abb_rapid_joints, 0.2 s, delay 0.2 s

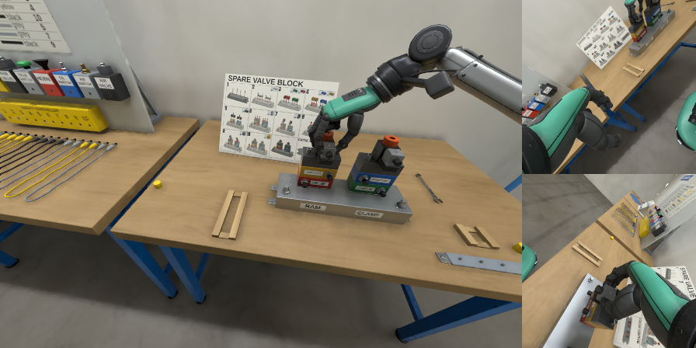R joints 99 62 -68 95 114 -79 -41, 528 -215 201, 3 2 -100, 25 97 2, 22, tips 15 30 124, 24 66 125, 6 67 125, -10 43 56, -22 42 51. L joints 99 124 -40 134 133 -84 -8, 269 330 302, -1 0 -100, -86 50 1, 55, tips 15 -12 124, 24 -81 125, 6 -82 126, -9 -40 66, -22 -39 59. Torso joints 176. Base. Camera 183 -10 429, 76 -10 -65, -11 -99 2
T_ROB_R: MoveAbsJ [98.8,61.9,-68.3,94.7,114.4,-79.0,-41.5], vmax, fine, tool0;
T_ROB_R: g_MoveTo 21.8;
T_ROB_R: Set_thumb [14.6,29.8,123.8];
T_ROB_R: Set_index [23.8,66.2,125.1];
T_ROB_R: Set_middle [6.2,67.1,125.0];
T_ROB_R: Set_ring [-10.2,43.0,56.1];
T_ROB_R: Set_little [-21.9,41.7,50.7];
T_ROB_L: MoveAbsJ [98.9,124.3,-40.4,134.3,133.4,-83.8,-7.7], vmax, fine, tool0;
T_ROB_L: g_MoveTo 54.5;
T_ROB_L: Set_thumb [14.9,-11.8,124.2];
T_ROB_L: Set_index [23.6,-80.8,125.1];
T_ROB_L: Set_middle [5.9,-81.7,125.5];
T_ROB_L: Set_ring [-9.4,-39.8,65.8];
T_ROB_L: Set_little [-21.6,-39.3,59.1];
Set_torso [176.4];
Set_base [0.0,0.0,0.0];

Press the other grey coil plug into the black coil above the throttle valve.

T_ROB_R: MoveAbsJ [98.3,62.1,-68.4,94.9,114.1,-78.6,-41.5], vmax, fine, tool0;
T_ROB_R: g_MoveTo 6.8;
T_ROB_R: Set_thumb [19.5,59.8,110.7];
T_ROB_R: Set_index [20.8,49.2,119.1];
T_ROB_R: Set_middle [5.5,50.9,118.2];
T_ROB_R: Set_ring [-10.6,42.4,55.7];
T_ROB_R: Set_little [-21.5,41.7,50.6];
T_ROB_L: MoveAbsJ [98.7,124.1,-40.2,134.3,133.3,-83.7,-7.5], vmax, fine, tool0;
T_ROB_L: Set_thumb [14.8,-11.4,124.2];
T_ROB_L: Set_index [23.6,-81.4,125.1];
T_ROB_L: Set_middle [6.0,-82.1,125.5];
T_ROB_L: Set_ring [-9.4,-39.9,65.3];
T_ROB_L: Set_little [-21.5,-39.3,59.1];
Set_base [0.0,-0.1,0.0];
